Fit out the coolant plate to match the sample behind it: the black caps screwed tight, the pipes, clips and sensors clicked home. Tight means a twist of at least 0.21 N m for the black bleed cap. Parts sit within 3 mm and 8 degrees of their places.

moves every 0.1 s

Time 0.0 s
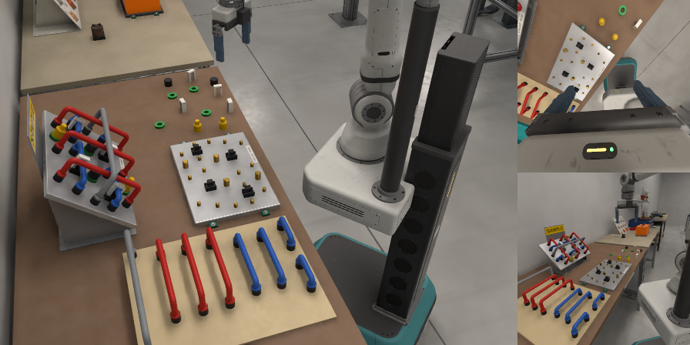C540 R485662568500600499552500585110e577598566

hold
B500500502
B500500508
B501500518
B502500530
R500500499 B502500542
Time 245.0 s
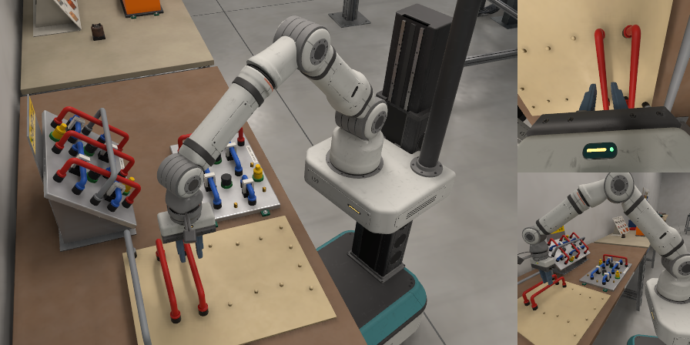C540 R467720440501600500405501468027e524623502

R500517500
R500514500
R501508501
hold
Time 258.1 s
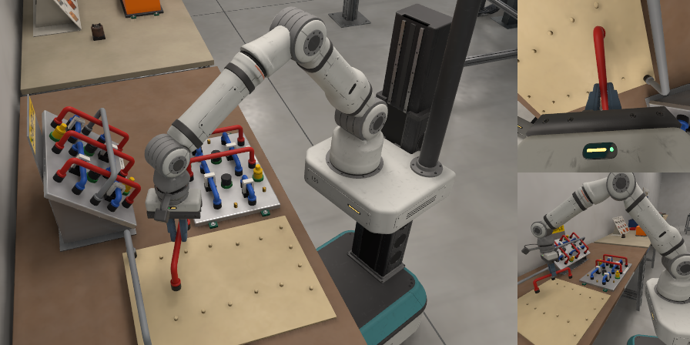C540 R461716452501600499400501504013e522621507

R514493531500519500500
R514494530501519500500
R515494530501519500500
R514493531500520500500
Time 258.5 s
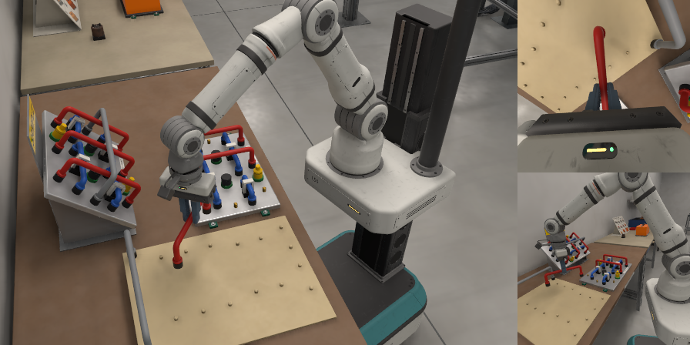C540 R466713464500600500405501531013e529613516

R514493531500520500500
R514493531500519499500
R514494530501519499500
R514493531500519500500
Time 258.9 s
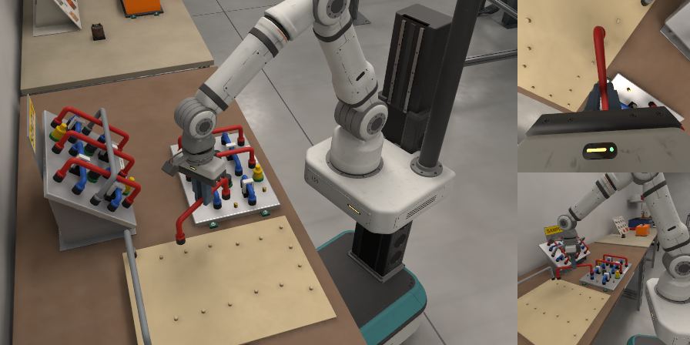C540 R472711477501600500417501556013e535608524

R515493531500519500500
R515493531500519500500
R514493531501519499500
R514493531501519499500
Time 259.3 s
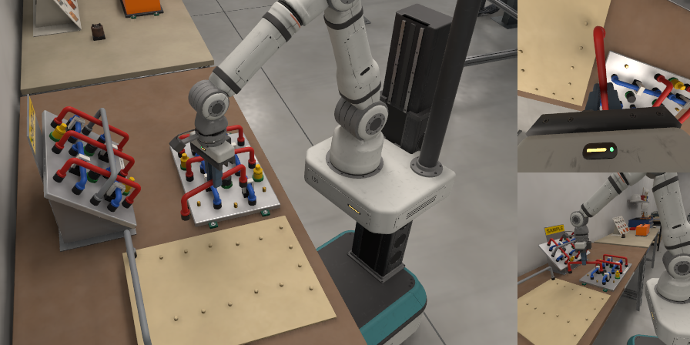C540 R478708490501600499436501577013e543603532

R514494531500519500500
R514495530500519500500
R514498530500519500500
R512506527501517500500
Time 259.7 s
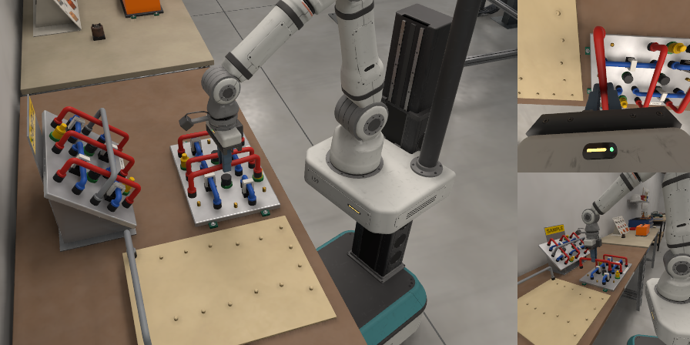C540 R483707503501600499459501591013e551600540

R510515523501514500500
R506522513500508500500
R503525505500503500500
R501521500
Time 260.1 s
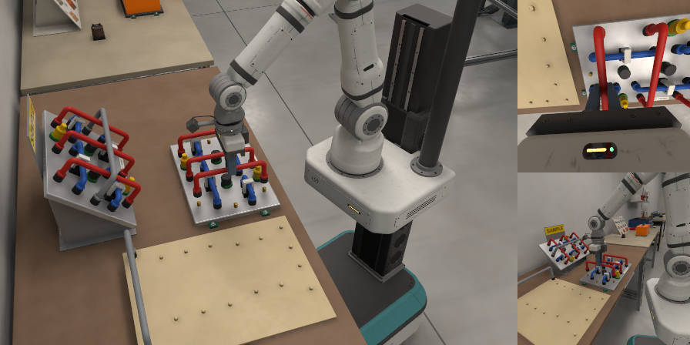C540 R485716507501600500468501595013e551600540

R500514499
R500506500
hold
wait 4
R500501499
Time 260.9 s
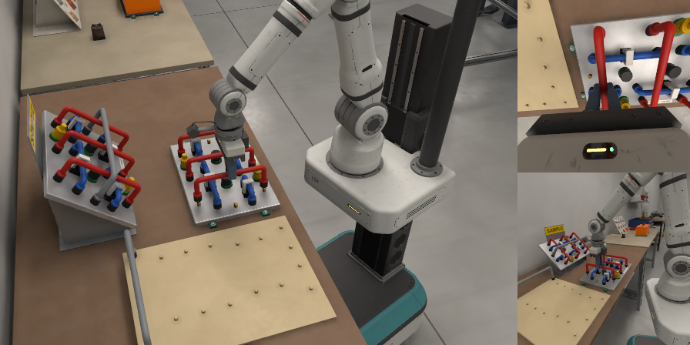C540 R485718507500600500468501595013e549601539

R500503499
R501507499
R501510500
R500512500499500500500
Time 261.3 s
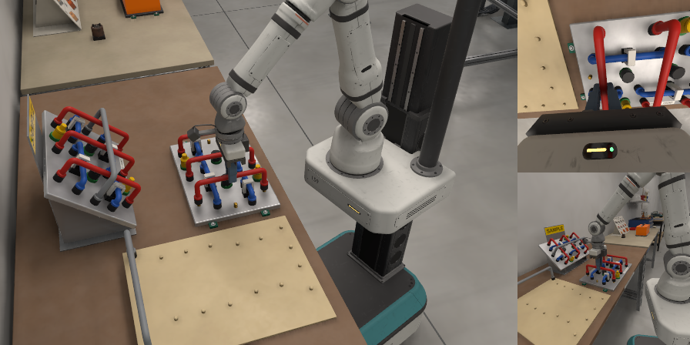C540 R486721507500600500468501595013e547601538

R500512500
R500511500
R500511500
R500511500
